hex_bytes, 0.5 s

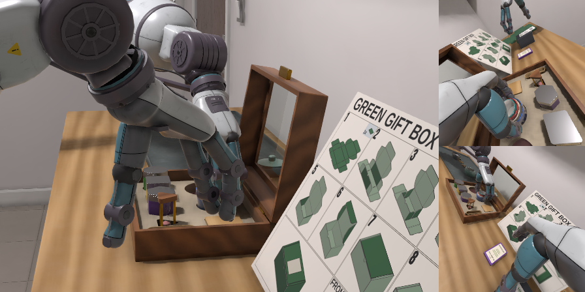R -52 259 672, 0 100 0, 74 0 67, 119, tips 21 -14 152, 30 130 154, 6 130 155. L -5 360 1082, 1 100 -3, -43 3 90, 59, tips 22 -16 153, 30 -96 155, 6 -95 154. Base. Camera 423, 0 26 97, 100 -1 0

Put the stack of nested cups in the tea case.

80080080080080080000080080080080080080080080080080280686F8008008009FB800800800800800800800800800800800800
